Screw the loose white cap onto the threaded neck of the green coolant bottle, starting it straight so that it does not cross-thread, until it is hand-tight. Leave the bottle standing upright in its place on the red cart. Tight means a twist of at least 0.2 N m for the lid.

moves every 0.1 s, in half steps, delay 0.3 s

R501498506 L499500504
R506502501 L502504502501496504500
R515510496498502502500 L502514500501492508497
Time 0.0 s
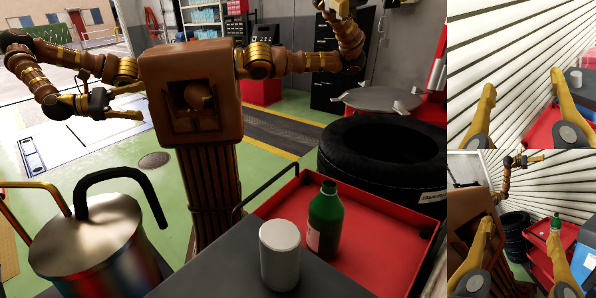C530 R442552416599507512508541409100e344511464 L573509389507507401401512493100e608558485

R536524487495506503500 L505536497503480519500
R558540476491508505500 L507560491506468531497
R579554467489510507500 L510582485508458542500
R590564460487512506500 L510594483509452548500
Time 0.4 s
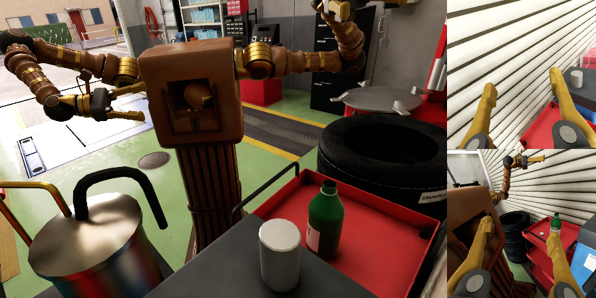C530 R443553416599507512508541409100e344511463 L573511389510508401401510491097e608558485

R597568457487514508500 L508600483509448550500
R599570458487514508500 L508602485509446550495
R601570458487514508500 L506604489509444550500
R603570458487514508500 L503608492509444550497
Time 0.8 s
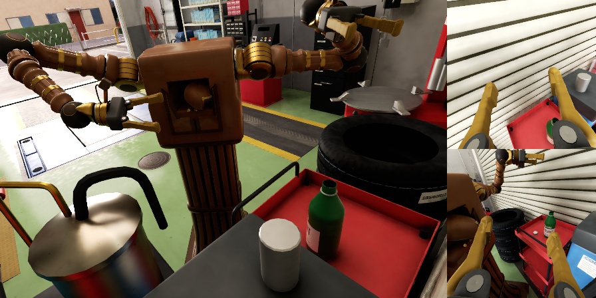C530 R455561410599511507502536407100e349513452 L574524386528517406405490470094e608556483

R603570458487516506500 L500610498511444552500
R603570460487516506500 L496612501511444552500
R603570460489514507500 L493614507511444552500
R604570462489514508500 L488616512511446552495
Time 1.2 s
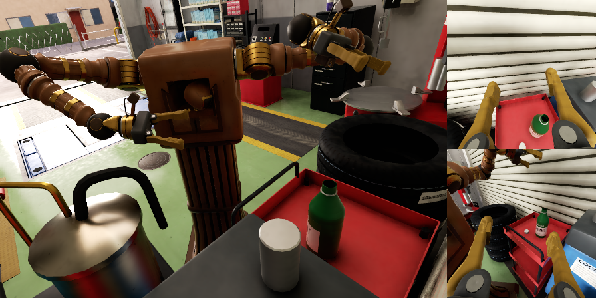C530 R471572403599515499495529404100e357522437 L575541383548532418424468443086e608548475

R606572463489514508500 L486618516511446552500
R606572467487514508500 L483620520511446552497
R605570469487514506500 L479622523511444552500
R605570469487514506500 L476622525511444552497e475498434
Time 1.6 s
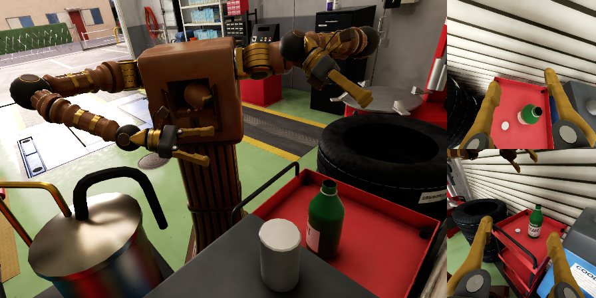C530 R484581396598518492488523403100e366538426 L574557383558549434451456425081e605540465

R604570468487514506500 L476624527511444552500
R604570466487514508500 L476624529511446552497
R604570466487516508500 L474624529511446552500
R602570466487516508500 L472624528511446552497
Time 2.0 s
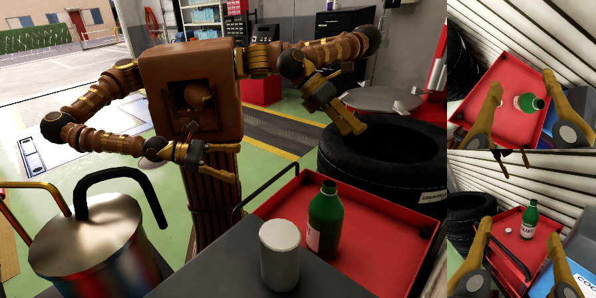C530 R500592389596522485481515403100e377563421 L571576386558568455489452413075e602538457

R601570470489514507500 L472624526511446552500
R597570471489512507500 L472626526511446552496
R584560478489510507500 L474630525509446552500
R564546487491508505500 L477632523509446552496
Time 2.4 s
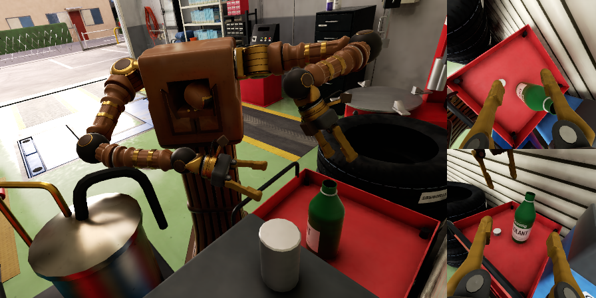C530 R518605381594524475473507404100e393583422 L566598390544587478532461414069e601541453

R541528496 L479634521509448550500e493536479
R522514503e533482493 L481632518507452548500e491538479
Re522474487 L486614514507460539500e489536476
L490588511504470531500
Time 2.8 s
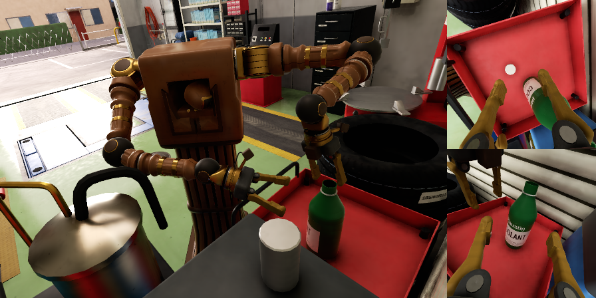C530 R531614376592526469468501405100e410590424 L562619393523597493564479426061e601546453

L493554507501482520500
L497528506501490510503
L499510504499496504503
L499502504500498502496
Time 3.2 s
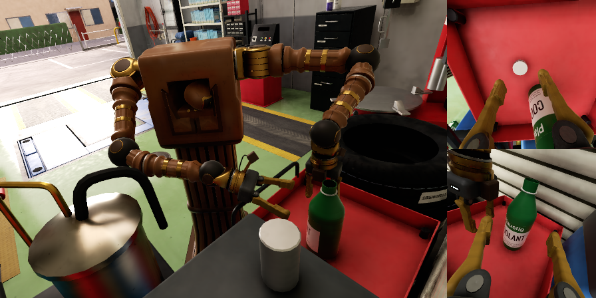C530 R532615375591526468467500406100e413592425 L560637395503600500581497442061e602551453

hold
L501498504500500500500
hold
hold
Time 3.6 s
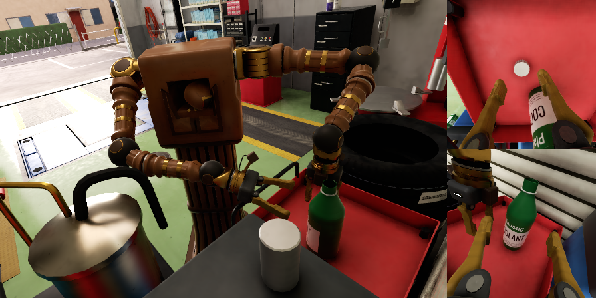C530 R532615375591526468467500406100e413592425 L560640395500600500583500444060e602552453

hold
L499498504
R503498519 L499498506
R503498521 L499496508
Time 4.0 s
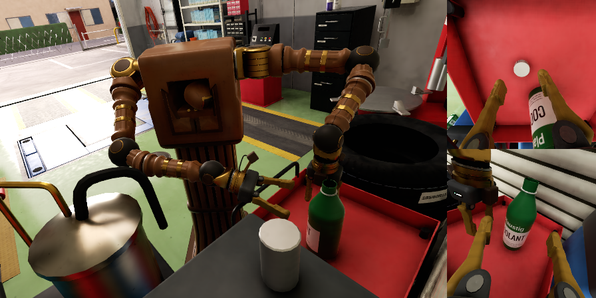C530 R532615375591526468467500406100e413592425 L560640395500600500583500444060e602552454

hold
hold
L501498504
hold
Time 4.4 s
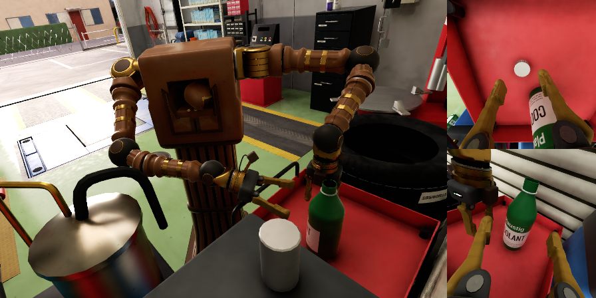C530 R532615375591526468467500406100e413592425 L560639395500600500583500444060e602552454

hold
L503520505
L505544505
L505568505500502500500
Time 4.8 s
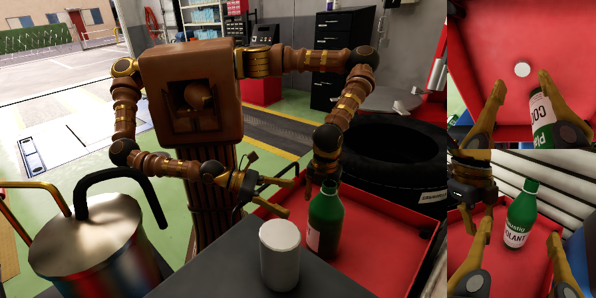C530 R532615375591526468467500406100e413592425 L560639396500600500583500444060e602552454

L505578505
L503568505
L501548506498500500460
L501526504498500500460
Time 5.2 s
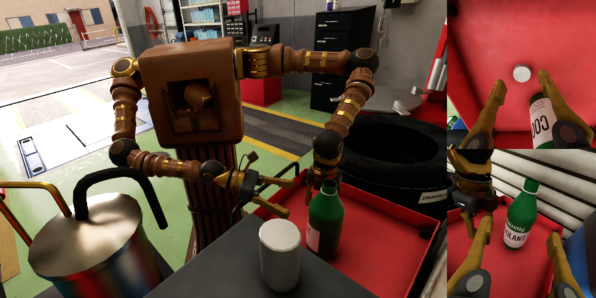C530 R532615375591526468467500406100e413592425 L560645396500600500583500444060e601553452

L501510504498500500460
L501502504500500500463
hold
hold
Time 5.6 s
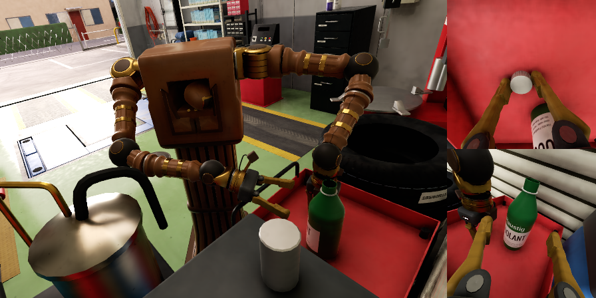C530 R532615375591526468467500406100e413592425 L560654396500600500583500444036e599555449

L501498504
L501486504
L501468504500498500500
L501432504500492500500
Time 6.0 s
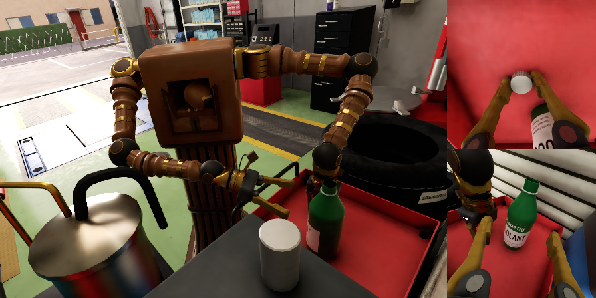C530 R532615375591526468467500406100e413592425 L560654396500600500583500444036e599555449

R502496516 L499400504500484500500
L501384504500462500500
L501380504502440500500e505478509
L501382504502424500500e502480502
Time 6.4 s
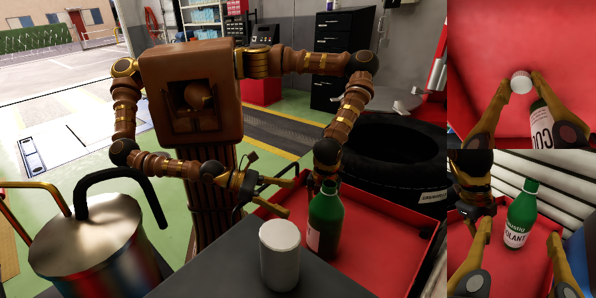C530 R532615375591526468467500406100e413592425 L561648396500600500584500446036e600554451

L499384504502416500500e499482496
L499386504502414500500
L498388500502412500500
L499388496502412500500
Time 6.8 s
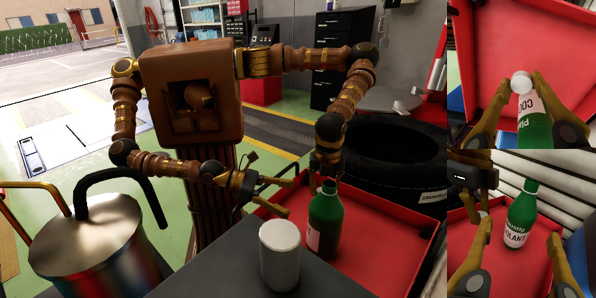C530 R532615375591526468467500406100e413592425 L561630396500600499596500473036e603550457

L497390493502412500500
L495392489500412500500
L494396487500412500500
L493404481500414500500
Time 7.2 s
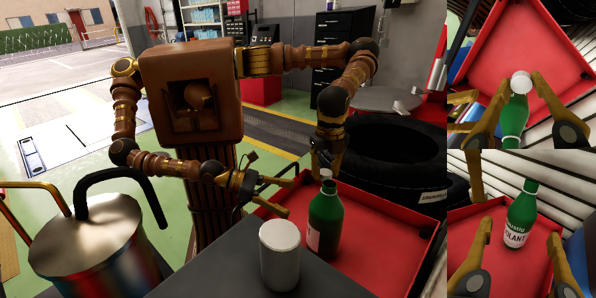C530 R532615375591526468467500406100e413592425 L560612395500600500598500521036e604548460

L490416472502414500500
L485434462502414500500e466468426
L483450451500412500500e461472420
L480468443500412500500
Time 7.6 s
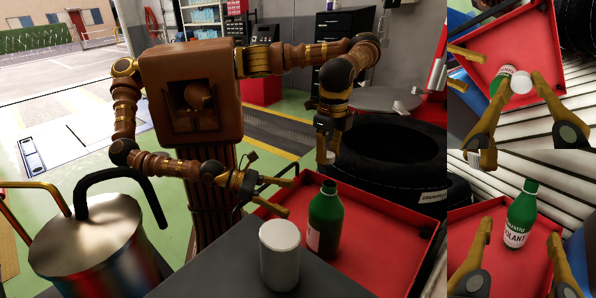C530 R532615375591526468467500406100e413592425 L560598393500600499581501559036e604544459

L477480434500412500500
L476490428498412500500
L474498426498414500500
L477510434498420500500
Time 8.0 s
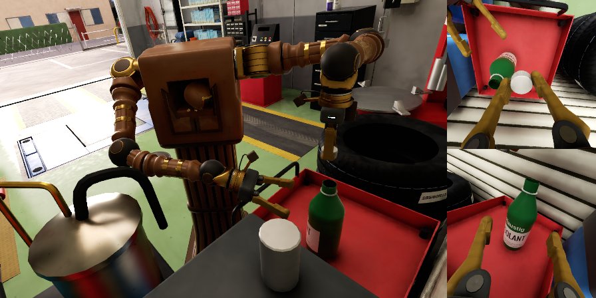C530 R532615375591526468467500406100e413592425 L557589384500600500540500592036e600539452

L481522447498428500500e448496428
L489528466498448500500e460508444
L494526485498466500500
L499516496
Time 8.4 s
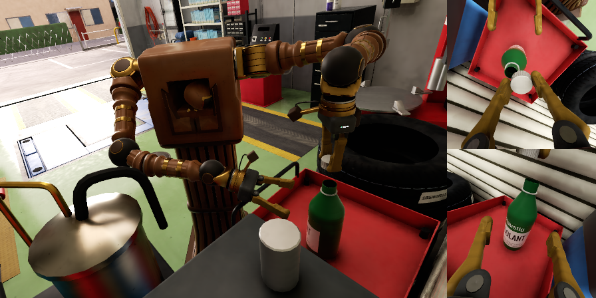C530 R532615375591526468467500406100e413592425 L553589372500600501495499600036e594536441

hold
L499502504
hold
hold
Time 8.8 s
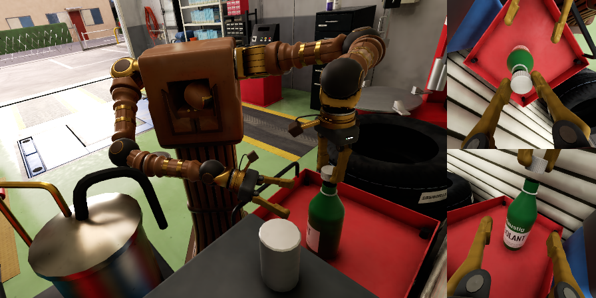C530 R532615375591526468467500406100e413592425 L552593369500600500476500597036e591536438

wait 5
L502498502
L502500498
L502504498
L502510498
L502514500
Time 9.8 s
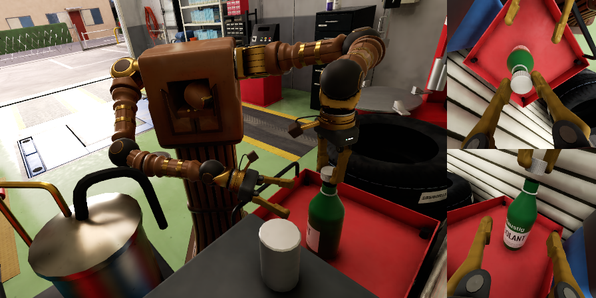C530 R532615375591526468467500406100e413592425 L552593369500600500476500597036e591537438

L502514502
L499512504
L499510504
L499508504
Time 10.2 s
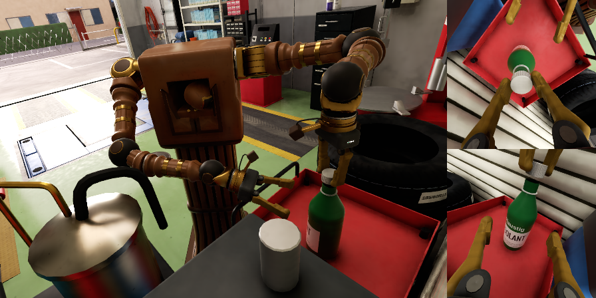C530 R532615375591526468467500406100e413592425 L552595368500600500476500597036e591537437

L501508504
L501510504
L501510504
hold
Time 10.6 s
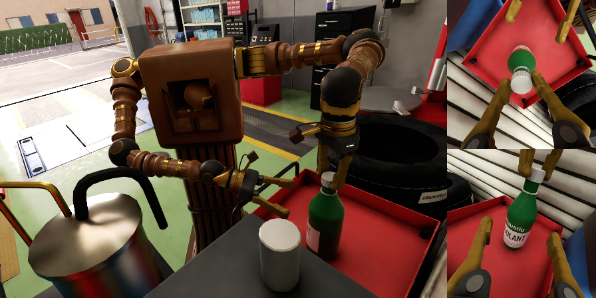C530 R532615375591526468467500406100e413592425 L552597368500600500476500597036e591538437

hold
L499500506
hold
hold
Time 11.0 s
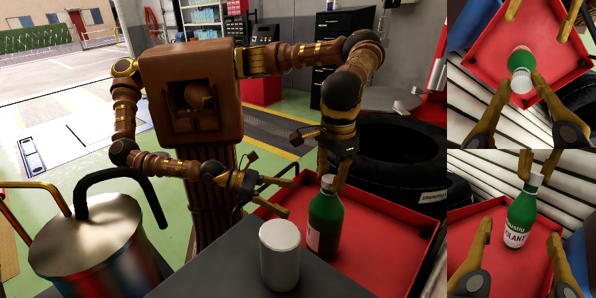C530 R532615375591526468467500406100e413592425 L552598367500600500476500597036e591538437

hold
L499504504
L499508504
L499514504
L501514504500508500500
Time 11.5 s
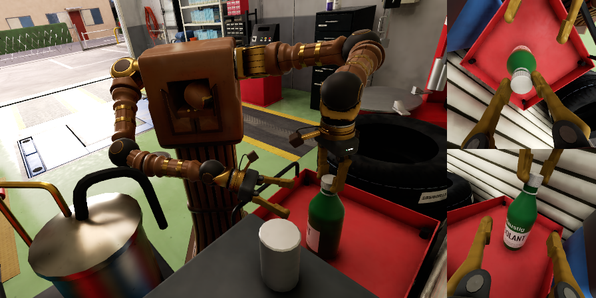C530 R532615375591526468467500406100e413592425 L552599368500600500476500597036e591538437

L501510504500542500500
L499506504500584500500e480510473
L499508504500616500500
L499508504500632500500
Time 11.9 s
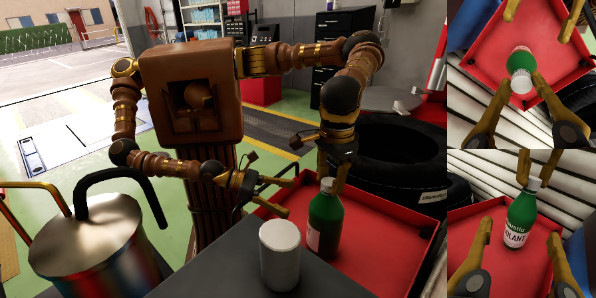C530 R532615375591526468467500406100e413592425 L552600368500600500478500597036e591539437

L499508504500638500500e480510473
L499508504500640500500e480516471
L499508504500642500500
L501508504500642500500
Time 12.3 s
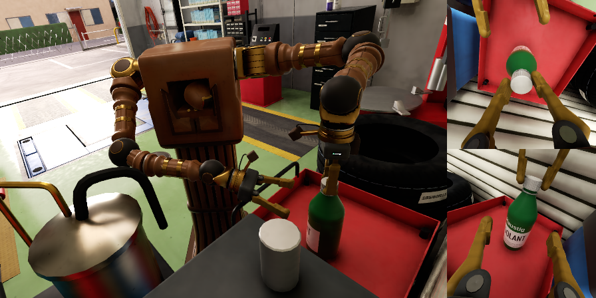C530 R532615375591526468467500406100e413592425 L552600368500600500535500594036e591539437

L499508504500642500500
L499508504500642500500e480510473
L499508504500642500500e480512473
L499508504500642500500e480512473
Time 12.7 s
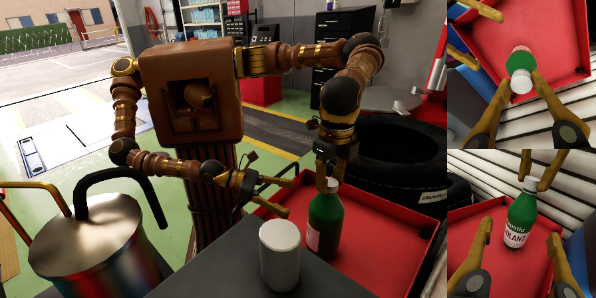C530 R532615375591526468467500406100e413592425 L552600368500600500590500543036e591540437

L499508504500642500500e480512473
L499508504500642500500e480510473
L499508504500642500500e480510473
L499508504500642500500e480510473
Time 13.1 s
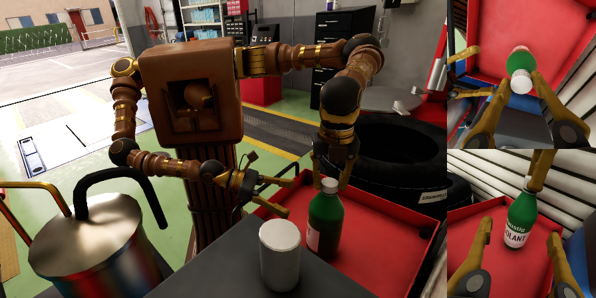C530 R532615375591526468467500406100e413592425 L552601368500600500595500469036e591540437

L499508504500642500500e480510473
L499508504500642500500e478508471
L499508504500642500500e480510473
R504500515 L499508506500642500500e480510473
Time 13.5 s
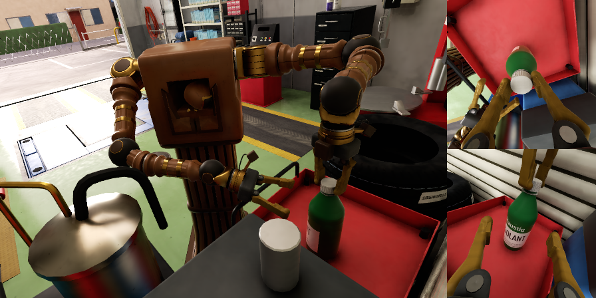C530 R532615375591526468467500406100e413592425 L552601368500600500548500412036e591541437

R514504512 L499508506500642500500e480510473
R525508508 L499504506500634500500e480508473
R542514502 L497486506500598500500
R551518497500502502500 L491466509500558500500
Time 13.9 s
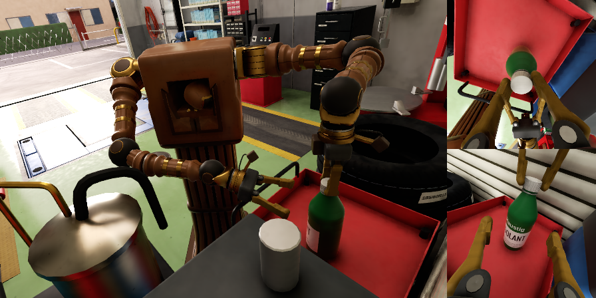C530 R532615375591526468467500406100e413592425 L552601368500600500474500404036e591542437

R551518497 L465450517
R540512502 L440442526
R523504505 L431452529
L440464524
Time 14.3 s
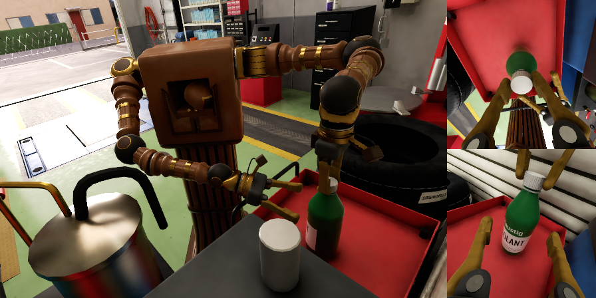C530 R539618373591526468467500406100e420589424 L552599368500600500430500429036e592542437

L463476517
hold
hold
R499498522500500500460
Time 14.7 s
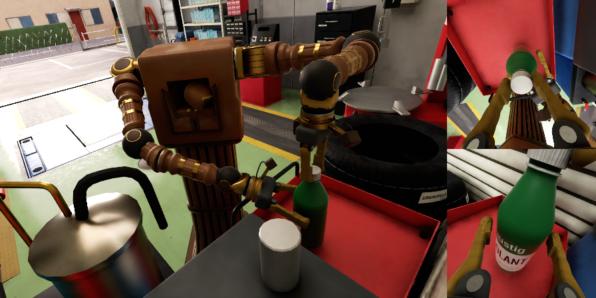C530 R543619371591526467466500406100e427585423 L542593371500600500428500430036e590538435

R499498522500500500460 L499496504
R499498522500500500460
R499496522500500500460
R499496522502500500490
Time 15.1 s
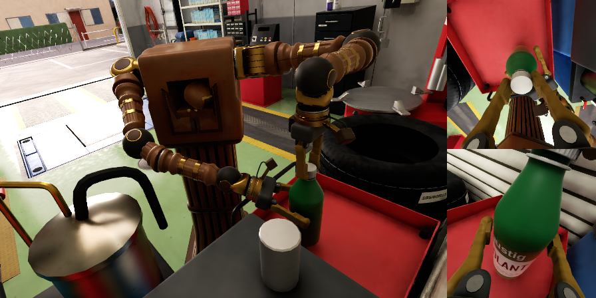C530 R543619370591526467466500406095e427584423 L540592372500600500428500430036e589537435

R499496522502500500490
R499496522502500500490 L499496506500504500500
L499496506500530500500e479508475
L499496506500560500500
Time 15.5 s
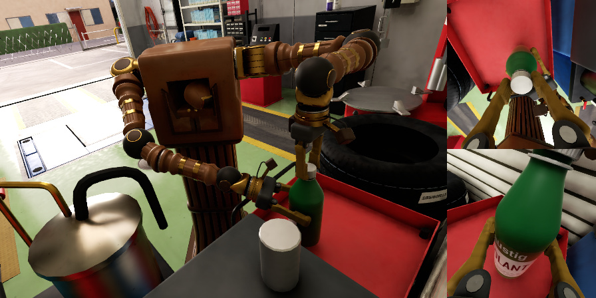C530 R543619371591526467466500406084e428585424 L540592372500600500428500430036e589537435

L499498506500584500500
L499496506500596500500
R499496522 L499496506500600500500e481512475
L499496506500600500500
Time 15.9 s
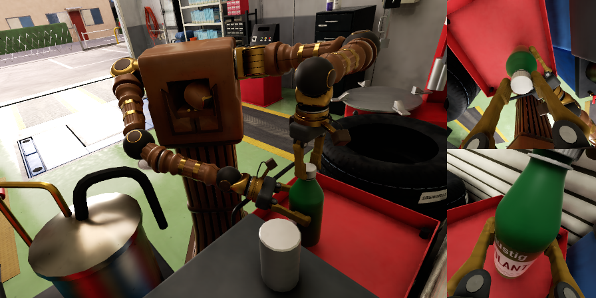C530 R543619371591526467466500406084e427585424 L540592372500600500417500444036e589538434

L499496506502592500500
L499496508502580498500
L499494506500556498500
L499488504
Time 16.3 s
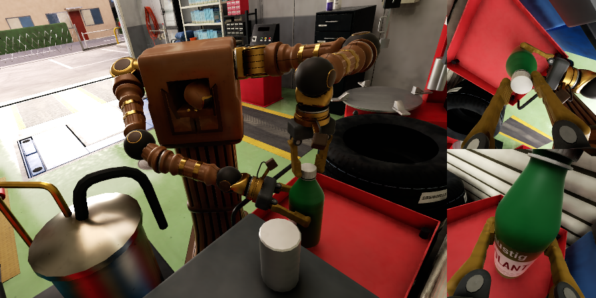C530 R543619370590526466465499406084e428586424 L540592372500600499400500492036e589539434

hold
R500488526503496496500
hold
hold
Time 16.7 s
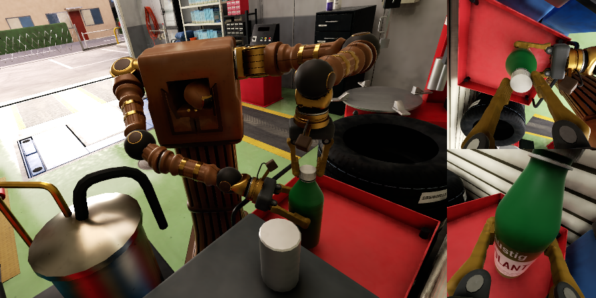C530 R543620370590527466465499406084e428586425 L540592372500600500402500519035e589539434

hold
R501486524501496496515
hold
hold
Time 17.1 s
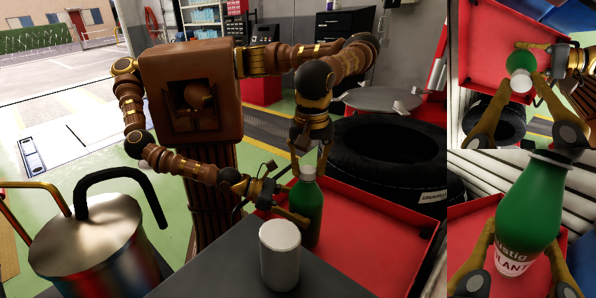C530 R543621370590528466465499406084e428586424 L540593372500600500402500520035e589539434

hold
L503500505
R499496524500500500500 L516502500500492500500
L531508494500484500500
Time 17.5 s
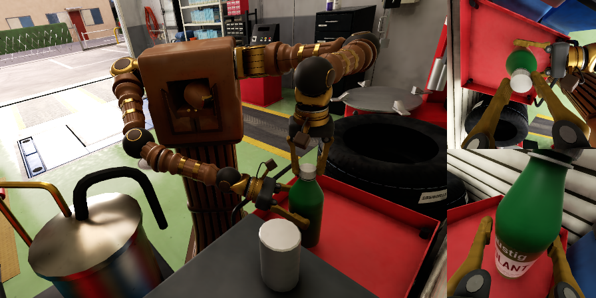C530 R543619370591526467466500406100e428584423 L540591372500600499403500522035e589538434

L555518486500472500500
L567528481500466500500
L559534484500470500500
L540534490500480500500e485524478
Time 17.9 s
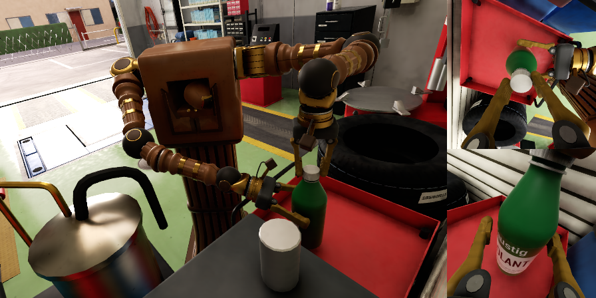C530 R543619371591526467466500406100e427584423 L543593371500600500402500518035e590539435

L519528497
L508522503
L501512504498498500500
hold
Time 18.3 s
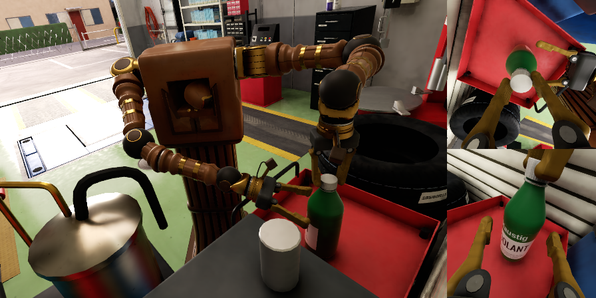C530 R543619371591526467466500406100e427585424 L552598368500600500400500503035e591541437

L499498504
hold
hold
L499502504500500500525
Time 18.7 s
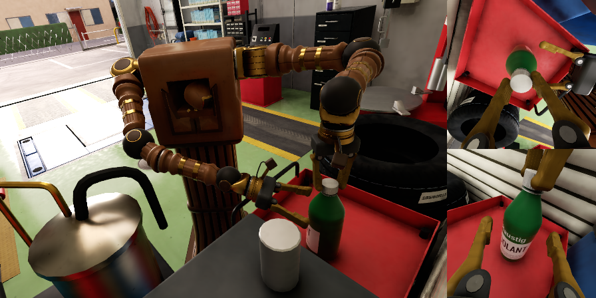C530 R543619371591526467466500406100e427585424 L552601368500600500400500502035e592543437

hold
hold
hold
R490496525 L499486504
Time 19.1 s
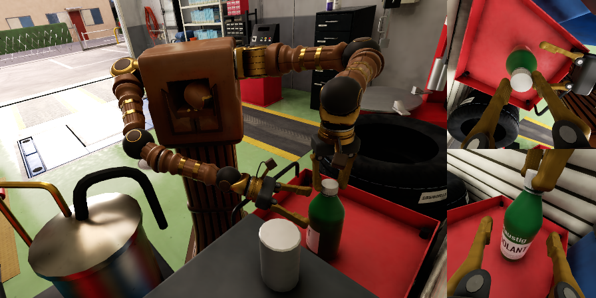C530 R543619371591526467466500406100e427585424 L552601368500600500400500502045e592543437

R473490533 L499464504
R448484541 L498434512492500499500
R423474548 L494408527480500495500
R416470549 L491402549465500493500
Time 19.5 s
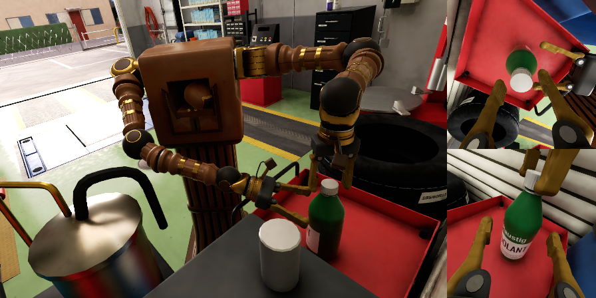C530 R543619371591526467466500406100e427585424 L552601368500600500400500502060e591543436

R429472544 L486410569449500489500
R452480536 L486432573447500488500
L487452561455500490500
R491496519500498500500 L490470541469500494500
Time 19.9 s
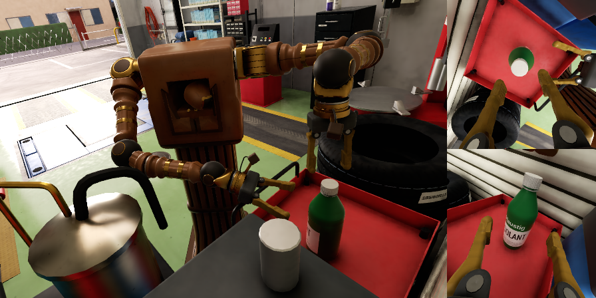C530 R531616375590526466465500406100e414594426 L551587372503599488400503501060e594539441

L495484523
hold
R502498512
hold
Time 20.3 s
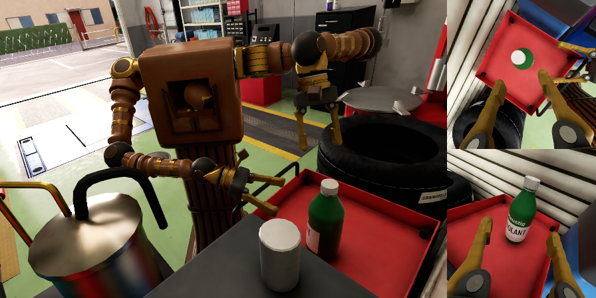C530 R526614377591526467465500406100e407596428 L549580380508594466400508500060e601539453

hold
hold
hold
hold
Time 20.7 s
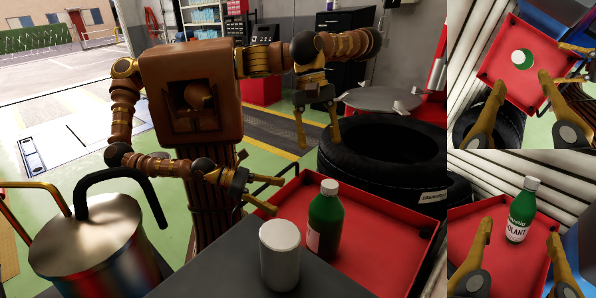C530 R526614377591526467466500406100e407596428 L549580381508593463400509500060e601539454

hold
hold
hold
hold
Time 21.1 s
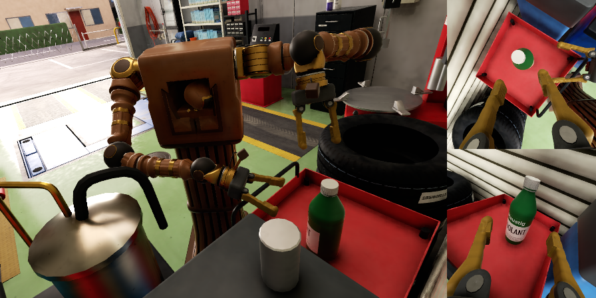C530 R526614377591526467466500406100e407596428 L549580381508593463400509500060e601539454

hold
